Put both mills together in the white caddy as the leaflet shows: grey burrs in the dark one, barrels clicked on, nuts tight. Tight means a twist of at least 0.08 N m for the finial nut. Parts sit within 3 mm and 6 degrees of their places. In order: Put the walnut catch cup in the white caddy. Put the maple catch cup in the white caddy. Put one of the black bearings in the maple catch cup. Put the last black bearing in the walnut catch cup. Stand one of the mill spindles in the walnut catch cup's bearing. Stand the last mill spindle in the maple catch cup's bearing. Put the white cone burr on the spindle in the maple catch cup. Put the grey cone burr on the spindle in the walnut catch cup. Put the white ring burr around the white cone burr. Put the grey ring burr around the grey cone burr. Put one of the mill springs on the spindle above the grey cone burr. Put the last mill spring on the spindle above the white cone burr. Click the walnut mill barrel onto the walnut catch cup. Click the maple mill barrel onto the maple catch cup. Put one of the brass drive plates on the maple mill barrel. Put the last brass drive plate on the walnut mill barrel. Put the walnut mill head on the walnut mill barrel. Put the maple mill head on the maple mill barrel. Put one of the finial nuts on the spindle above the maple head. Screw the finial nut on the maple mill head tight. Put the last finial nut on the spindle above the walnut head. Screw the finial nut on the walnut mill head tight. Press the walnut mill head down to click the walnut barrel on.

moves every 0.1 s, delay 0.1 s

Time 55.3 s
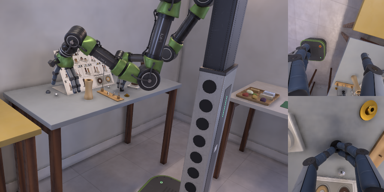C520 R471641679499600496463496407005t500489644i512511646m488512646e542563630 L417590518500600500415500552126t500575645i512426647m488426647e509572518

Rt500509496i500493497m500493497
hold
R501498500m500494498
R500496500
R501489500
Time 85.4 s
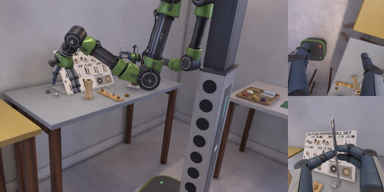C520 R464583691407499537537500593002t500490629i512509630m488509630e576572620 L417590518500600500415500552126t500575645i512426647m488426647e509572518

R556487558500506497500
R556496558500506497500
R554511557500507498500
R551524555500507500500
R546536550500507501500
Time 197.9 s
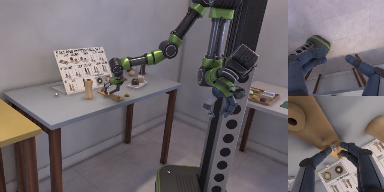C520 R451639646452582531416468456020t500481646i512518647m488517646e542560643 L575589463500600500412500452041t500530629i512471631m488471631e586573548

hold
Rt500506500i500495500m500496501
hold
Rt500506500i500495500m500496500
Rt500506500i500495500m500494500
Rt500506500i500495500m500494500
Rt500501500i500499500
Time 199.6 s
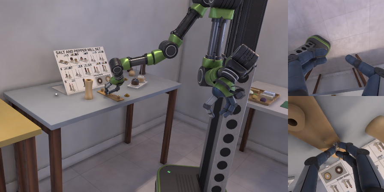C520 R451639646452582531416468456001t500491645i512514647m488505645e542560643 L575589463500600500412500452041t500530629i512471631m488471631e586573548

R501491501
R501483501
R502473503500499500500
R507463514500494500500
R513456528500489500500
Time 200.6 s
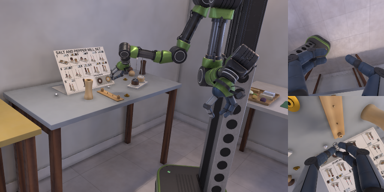C520 R459616662446582519428467439001t500491645i512514647m488505645e561569653 L575589463500600501412500452041t500530629i512471631m488471631e586573548

R529457560502477499500
R530457559502477500500
R532457558502478500500
R534457557501478500500
R535458557501478500500
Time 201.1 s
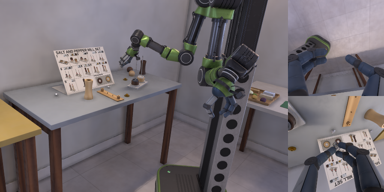C520 R471598686444583501452469418001t500492645i512514647m488505645e575572658 L575589463500600501412500452041t500530629i512471631m488471631e586573548

R537462557501477499500
R540466558502476499500t500503499i500491497
R542470558502475499500
R545475558502474499500
R546480557501474499500
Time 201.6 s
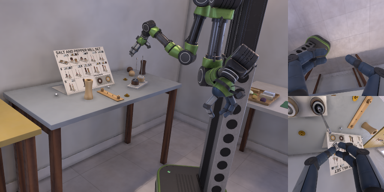C520 R486583709447583483481470407001t500491645i512514647m488505645e577572663 L575589463500600500412500452041t500530629i512471631m488471631e586573548

R544486553501476499500
R534499539501482499500
R522510524501489499500
R511512510
hold
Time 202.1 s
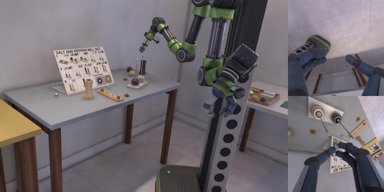C520 R502579728456584469510470405001t500491645i512513647m488505645e576571671 L575589464500600500412500452041t500530629i512471631m488471631e586573548

hold
hold
R501500500
hold
R501501500
R502503501499500500500
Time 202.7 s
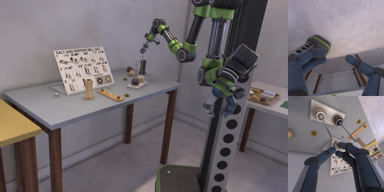C520 R503581728456585469511471405001t500491645i512513647m488505645e577571671 L575589463500600500412500452041t500530629i512471631m488471631e586573548

R502505501498500500500
R502507501
R501507500
R501507500
R501507500
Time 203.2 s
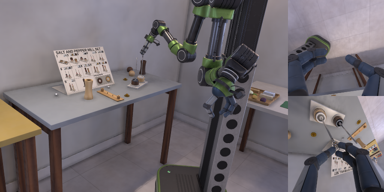C520 R503584729456584468511469406001t500491645i512513647m488505645e577571670 L575589463500600500412500452041t500530629i512471631m488471631e586573548

R501507500
R501507500
R501505500
hold
hold
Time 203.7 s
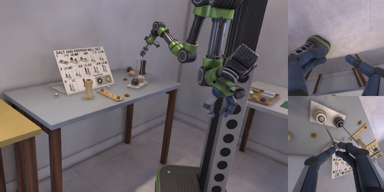C520 R503587729456584467511469406001t500491645i512513647m488505645e578571669 L575589463500600500412500452041t500530629i512471631m488471631e586573548

hold
hold
hold
hold
R502499499
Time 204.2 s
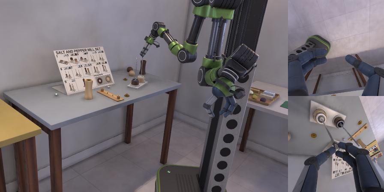C520 R503587729456584468511469406001t500491645i512513647m488505645e578571669 L575589463500600500412500452041t500530629i512471631m488471631e586573548

hold
hold
R501499500
hold
hold
R501510500500500501500
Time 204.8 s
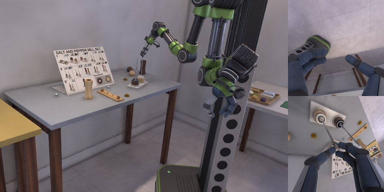C520 R504587729456584468511469405001t500491645i512513647m488505645e578571669 L575589463500600500412500452041t500530629i512471631m488471631e586573548

R501520501
R502532501
R502538502500500501500
R502544502
R502548503
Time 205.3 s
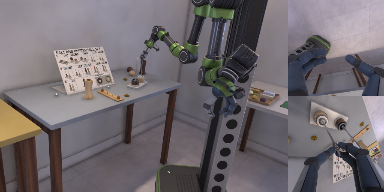C520 R504595729456584467511469406001t500491645i512513647m488505645e580572667 L575589463500600500412500452041t500530629i512471631m488471631e586573548

R502551502
R502551502
R502546502
R502539502
R501531501
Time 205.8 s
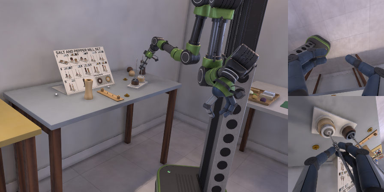C520 R504616730456583467512469406001t500491645i512513647m488505645e583572664 L575589463500600500412500452041t500530629i512471631m488471631e586573548

R500524501
R500515500
hold
R501502500
hold
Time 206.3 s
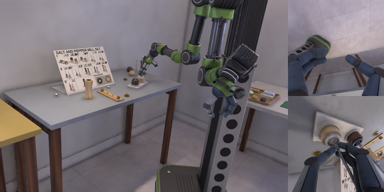C520 R504625730455583467511469406001t500491645i512513647m488505645e583572663 L575589463500600500412500452041t500530629i512471631m488471631e586573548

hold
Rt500503499i500493497
Rt500501500i500498499
Rt500499500i500501500m500501500
Rt500498500i500502500m500503500
Rt500497500i500503500m500504500
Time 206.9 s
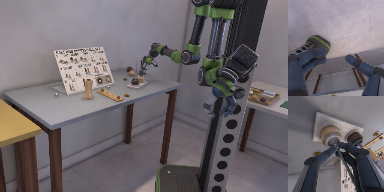C520 R504625731455583467511469406003t500490646i512514647m488505645e583572663 L575589463500600500412500452041t500530629i512471631m488471631e586573548

Rt500496500i500504500m500505500
Rt500492500i500506500m500509501
Ri500502499m500509501
hold
Rm500504501
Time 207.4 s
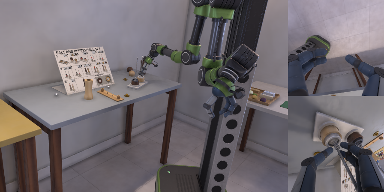C520 R504625731455583467511469406017t500483646i512519647m488513646e583572663 L575589463500600500412500452041t500530629i512471631m488471631e586573548

R502499500m500502501
R507492500
R514484499m500501500
R524478500
R529476504
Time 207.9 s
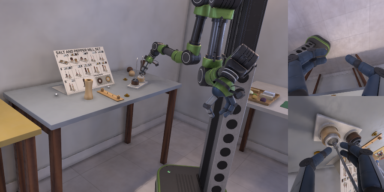C520 R506623730455583468511469406020t500481646i512518646m488518647e584572663 L575589463500600500412500452041t500530629i512471631m488471631e586573548

R524478522502501499500
R513480544505502499500
R502482563508503498500
R497485572508503497500
R494485576509504497500
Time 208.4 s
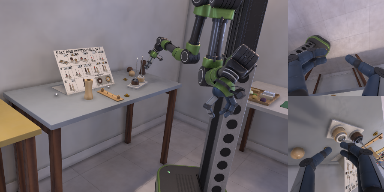C520 R513614745456586473509475404021t500481646i512518646m488518646e582572666 L575589463500600500412500452041t500530629i512471631m488471631e586573548

R493485576509504497500
R494484576510504497500
R494483575509504497500
R495484575510504497500
R494485575510504497500
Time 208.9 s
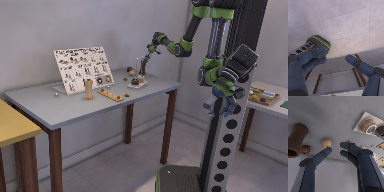C520 R511608777459590486503486401021t500481646i512518646m488518646e573566688 L575589463500600500412500452041t500530629i512471631m488471631e586573548

R494489573510504497500
R494493568509504497500
R496503550
R498512529504502499500
R500513511
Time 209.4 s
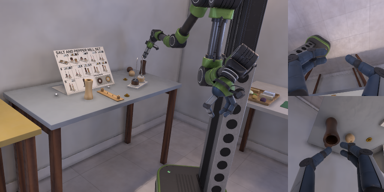C520 R509606804462592498498497400021t500481646i512518646m488518646e565554708 L575589464500600500412500452041t500530629i512471631m488471631e586573548

hold
hold
R501499499501500500500
R501499499
hold
Rt500492499i500508500m500509500
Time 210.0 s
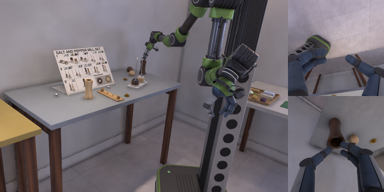C520 R509609806462593499497498400021t500481646i512518646m488518646e564552710 L575589464500600500412500452041t500530629i512471631m488471631e586573548

Rt500483499i500516500m500517500
Rt500476500i500524500m500524500
Rt500481500i500520500m500520500
hold
Rt500495500
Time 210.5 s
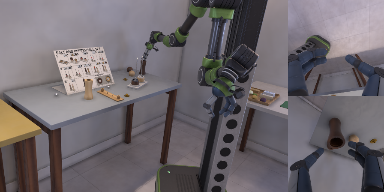C520 R509609806462593500497498400066t500458646i512541647m488541647e564552710 L575589464500600500412500452041t500530629i512471631m488471631e586573548

Rm500502500
hold
R501502499
R501508499
R501514498
R501518498
R501519498
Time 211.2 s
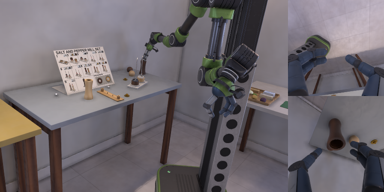C520 R509612806462593499497498400072t500455646i512544646m488544647e564552710 L575589464500600500412500452041t500530629i512471631m488471631e586573548

R501517499
R501512500
hold
hold
hold
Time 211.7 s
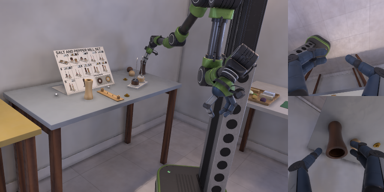C520 R509618806462593499497498400072t500455646i512544646m488544647e564551711 L575589464500600500412500452041t500530629i512471631m488471631e586573548

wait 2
Rt500504500i500496500m500496500
R501499499t500505500i500495500m500495500
Ri500495500m500495500
Rt500505500i500495500m500495500
Rt500505500i500495500m500495500
Rt500505500i500495500m500495500
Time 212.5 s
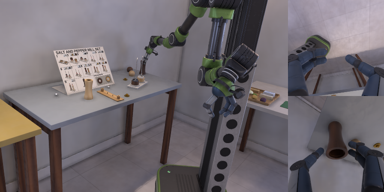C520 R509619806462593500497498400061t500461646i512538646m488538647e564551711 L575589464500600500412500452041t500530629i512471631m488471631e586573548

Rt500505500i500495500m500495500
Rt500505500i500495500m500495500
Rt500505500i500495500m500495500
Rt500505500i500495500m500495500
Rt500506500i500495500m500495500
Rt500501500i500499500m500499500
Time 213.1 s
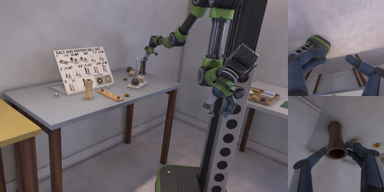C520 R509619806462593499497498400046t500468646i512531647m488531647e564551711 L575589464500600500412500452041t500530629i512471631m488471631e586573548

Rt500510497i500493498m500493498
Rt500519494i500487497m500486496
Rt500525491i500481495m500481495
R501496499t500523492m500481495
R501492498i500480495m500480495
R501483498
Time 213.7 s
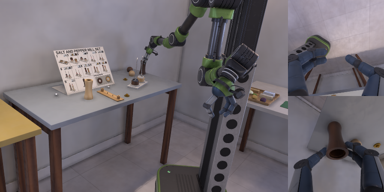C520 R509618806462593499497498400042t500472645i512530646m488530646e564551711 L575589464500600500412500452041t500530629i512471631m488471631e586573548

R501472495
R497460485500497500500
R493453470500494501500
R487452454499490502500
R483453443498488502500
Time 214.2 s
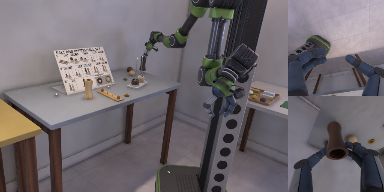C520 R508607802462593499500499400042t500472645i512530646m488530646e565555707 L575589464500600500412500452041t500530629i512471631m488471631e586573548

R481455436498487502500
R481456432498487502500
R483458431498487502500
R484460430498487501500
R486461430499487501500
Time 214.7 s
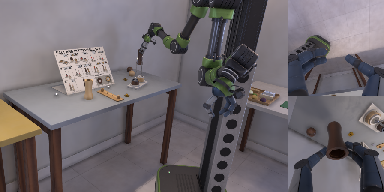C520 R500589777461592491517498401042t500472645i512530646m488530646e566562694 L575589464500600500412500452041t500530629i512471631m488471631e586573548

R487461429499487501500
R489462429499487500500
R489462428499487500500
R491462428500487500500
R494463427500486500500
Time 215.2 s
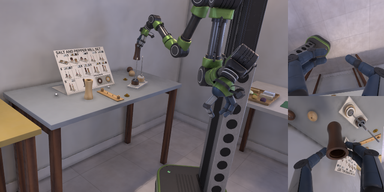C520 R494573748463591484534498406042t500472645i512530646m488530646e567566683 L575589463500600500412500452041t500530629i512471631m488471631e586573548

R499463427500485499500
R504464428500484499500
R508466429501484499500
R511471434501484499500
R510487449501487499500
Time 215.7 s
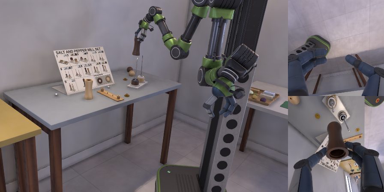C520 R492558719467592479552499415042t500472645i512530646m488530646e566568676 L575589463500600500412500452041t500530629i512471631m488471631e586573548

R507502467500491499500
R504509484
hold
hold
hold
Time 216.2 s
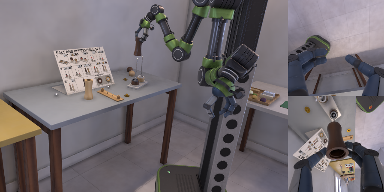C520 R495557705471593476562499421042t500472645i512530646m488530646e568569671 L575589463500600500412500452041t500530629i512471631m488471631e586573548

hold
hold
R500509501499500498500
R499520502498500497500
R499536502
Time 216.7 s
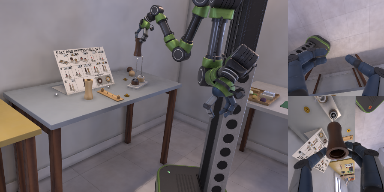C520 R494559705472593475562498422042t500472645i512530646m488530646e568569671 L575589463500600500412500452041t500530629i512471631m488471631e586573548

R500547501
R501554500
R502556499
R502555499
R501554499
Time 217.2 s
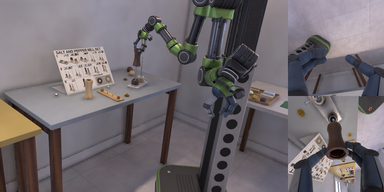C520 R494579705474593474562495422042t500472645i512530646m488530646e577572664 L575589463500600500412500452041t500530629i512471631m488471631e586573548

R501549500
R501544500
R501535501
R501526500
R501516500
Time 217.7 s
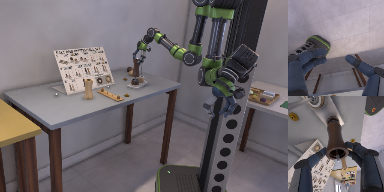C520 R494598705474593474562495422042t500472645i512530646m488530646e585573658 L575589463500600500412500452041t500530629i512471631m488471631e586573548

hold
hold
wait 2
R501500500
R500503500t500521494i500480494m500479494
R500505500
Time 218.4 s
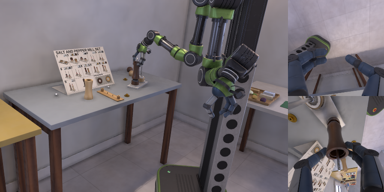C520 R494601705474593474562496422042t500472645i512530646m488530646e587573657 L575589463500600500412500452041t500530629i512471631m488471631e586573548

R500506501
R501506501
R501507501
R501507500
R501507500
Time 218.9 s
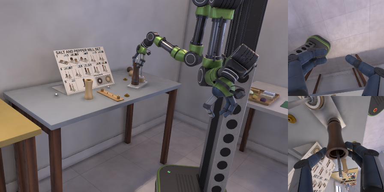C520 R494604705474593474562496422042t500471645i512530646m488530646e587573657 L575589463500600500412500452041t500530629i512471631m488471631e586573548

R501507500
R501506500
hold
hold
R501499500
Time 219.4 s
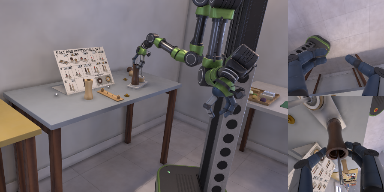C520 R494606705473593474562496422042t500471645i512529646m488530646e587573657 L575589463500600500412500452041t500530629i512471631m488471631e586573548

hold
hold
hold
hold
R501499500
hold
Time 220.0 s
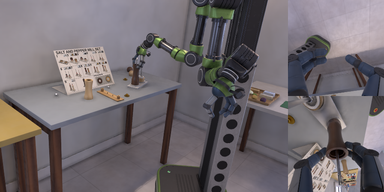C520 R494606705474593474562496422042t500471645i512529646m488529646e587573657 L575589463500600500412500452041t500530629i512471631m488471631e586573548

Rt500518495i500484496m500484496
Rt500507499i500494499m500494499
Rt500499500i500501500m500501500
Rt500498500i500502500m500502500
Rt500497500i500503500m500503500
Rt500496500i500504500m500504500
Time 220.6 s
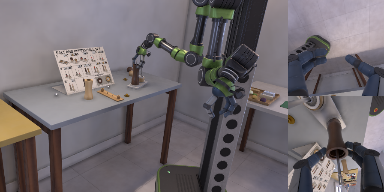C520 R494606705474593474562496422046t500469645i512532646m488532647e587573657 L575589463500600500412500452041t500530629i512471631m488471631e586573548

Rt500488500i500512500m500511500
hold
R501500500i500508500
hold
R501499500
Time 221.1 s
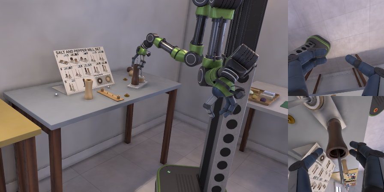C520 R494606705474593474562496422069t500457645i512543646m488542647e587573657 L575589463500600500412500452041t500530629i512471631m488471631e586573548

R501493500
R502484501
R505475504
R508469506
R507468502
R501471495
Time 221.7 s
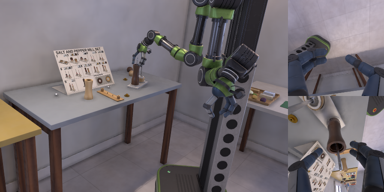C520 R495599706474593474562496422069t500457645i512543646m488543647e586573658 L575589463500600500412500452041t500530629i512471631m488471631e586573548

R484483478
R466495462
R453504449
R447506443
R446507441500500501500
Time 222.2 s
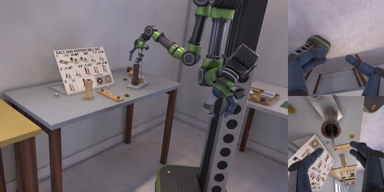C520 R487593696474593474562496422070t500457645i512543646m488543647e583573659 L575589463500600500412500452041t500530629i512471631m488471631e586573548

R445507441
R446508441
R447508442500500501500
R447507442
R448507441501500502500
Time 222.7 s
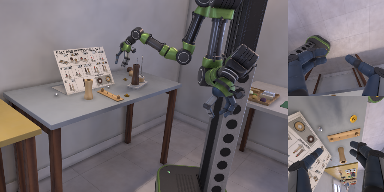C520 R463597672474593474562496422070t500457645i512543646m488543647e570571659 L575589463500600500412500452041t500530629i512471631m488471631e586573548

R448507441
R448507441
R447507441
R447508442500500501500
R448511444
